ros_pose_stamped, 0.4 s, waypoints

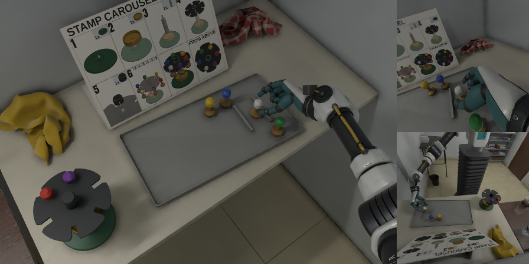R 494 -592 66, 53 56 -64, 73 -69 0, 30, tips 14 16 125, 15 78 125, 6 44 74, -10 40 66, -22 39 59. Base. Camera 166 -60 885, 39 -35 -85, -65 -76 2
pose: {position: {x: 0.4940, y: -0.5915, z: 0.0664}, orientation: {x: -0.832, y: -0.358, z: -0.388, w: 0.168}}
gripper: {position: 0.0296}
thumb: {thumb_x: 0.0145, thumb_y: 0.0160, thumb_z: 0.1246}
index: {index_x: 0.0150, index_y: 0.0775, index_z: 0.1251}
middle: {middle_x: 0.0058, middle_y: 0.0436, middle_z: 0.0744}
ring: {ring_x: -0.0098, ring_y: 0.0402, ring_z: 0.0656}
little: {little_x: -0.0215, little_y: 0.0391, little_z: 0.0594}
base: {forward: 0.0000, left: 0.0000, turn_left: 0.000}

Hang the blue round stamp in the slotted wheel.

pose: {position: {x: 0.4967, y: -0.5882, z: 0.0630}, orientation: {x: -0.833, y: -0.358, z: -0.388, w: 0.167}}
gripper: {position: 0.0289}
thumb: {thumb_x: 0.0146, thumb_y: 0.0160, thumb_z: 0.1246}
index: {index_x: 0.0149, index_y: 0.0771, index_z: 0.1251}
middle: {middle_x: 0.0058, middle_y: 0.0438, middle_z: 0.0737}
ring: {ring_x: -0.0098, ring_y: 0.0402, ring_z: 0.0657}
little: {little_x: -0.0214, little_y: 0.0387, little_z: 0.0589}
